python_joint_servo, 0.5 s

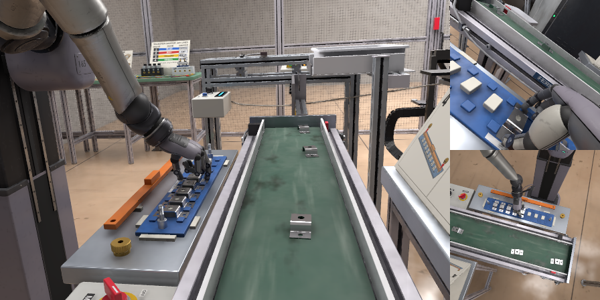R joints 116 44 17 130 -1 40 -34, 404 -122 862, 0 29 -96, 100 -2 0, 31, tips 13 9 104, 13 69 105, 5 37 59, -9 34 53. Torso joints 829. Base. Camera 609 -908 1138, -16 95 -26, 99 15 -5
arm.servo_j([2.019, 0.772, 0.300, 2.267, -0.012, 0.696, -0.597])
arm.gripper.move(0.031)
arm.move_thumb(0.013, 0.009, 0.104)
arm.move_index(0.013, 0.069, 0.105)
arm.move_middle(0.005, 0.037, 0.059)
arm.move_ring(-0.009, 0.034, 0.053)
torso.move(0.829)
base.move(0.000, 0.000, 0.000)

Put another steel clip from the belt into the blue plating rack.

arm.servo_j([2.113, 0.772, 0.267, 2.313, 0.050, 0.692, -0.604])
arm.gripper.move(0.029)
arm.move_thumb(0.013, 0.011, 0.104)
arm.move_index(0.013, 0.068, 0.105)
arm.move_middle(0.005, 0.036, 0.062)
arm.move_ring(-0.009, 0.034, 0.055)
